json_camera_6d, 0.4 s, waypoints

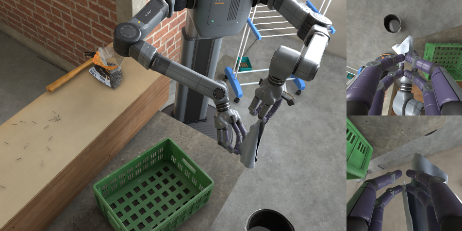R 269 143 1409, 31 94 16, 86 -35 38, 8, tips 22 -14 175, 22 14 175, -22 14 175, -22 -14 175. L 332 -2 1242, -7 65 76, -76 46 -47, 0, tips 22 11 175, 22 -8 174, -22 -7 174, -22 7 174. Camera 1354, 7 -65 -76
{"right": {"position": [0.269, 0.143, 1.409], "rotation": [-0.408, -0.021, 0.913, 0.859, -0.346, 0.376], "gripper": 0.008, "thumb": [0.022, -0.014, 0.175], "index": [0.022, 0.014, 0.175], "middle": [-0.022, 0.014, 0.175], "ring": [-0.022, -0.014, 0.175]}, "left": {"position": [0.332, -0.002, 1.242], "rotation": [0.651, 0.607, -0.456, -0.756, 0.460, -0.466], "gripper": 0.000, "thumb": [0.022, 0.011, 0.175], "index": [0.022, -0.008, 0.174], "middle": [-0.022, -0.007, 0.174], "ring": [-0.022, 0.007, 0.174]}}

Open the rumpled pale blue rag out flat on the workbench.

{"right": {"position": [0.269, 0.143, 1.410], "rotation": [-0.410, -0.028, 0.912, 0.860, -0.347, 0.375], "gripper": 0.000, "thumb": [0.022, -0.007, 0.176], "index": [0.022, 0.007, 0.176], "middle": [-0.022, 0.007, 0.176], "ring": [-0.022, -0.007, 0.176]}, "left": {"position": [0.332, -0.003, 1.242], "rotation": [0.651, 0.606, -0.456, -0.755, 0.461, -0.466], "gripper": 0.000, "thumb": [0.022, 0.000, 0.170], "index": [0.022, 0.006, 0.167], "middle": [-0.022, 0.006, 0.168], "ring": [-0.022, -0.007, 0.167]}}
